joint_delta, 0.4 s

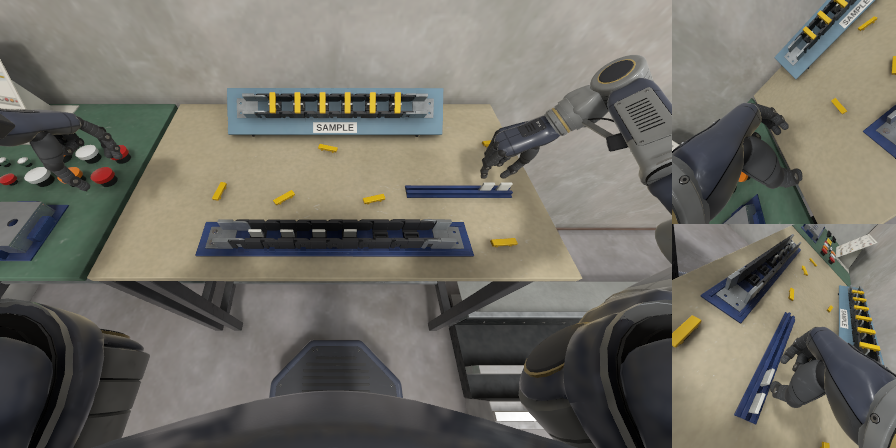R joints 54 84 -82 45 117 -97 -97, 525 -381 917, 0 0 -100, 0 100 0, 18, tips 15 24 124, 15 71 125, 7 43 74, -10 40 66, -21 39 59. L joints 90 81 -61 97 88 -83 -6, 433 436 1032, 0 0 -100, -98 17 0, 64, tips 15 -7 125, 24 -86 126, 6 -86 126, -10 -40 66, -21 -40 59. Torso joints 524. Base. Head 0 58. Camera 102 0 1371, 53 0 -85, 0 -100 0

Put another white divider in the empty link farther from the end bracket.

R500494499502496505500499t500500500i500499500m499500500r500500500l500501500 L500500500500500500500501t500500500i500500500m500500500r500500500l500500500 B500500500 E499499
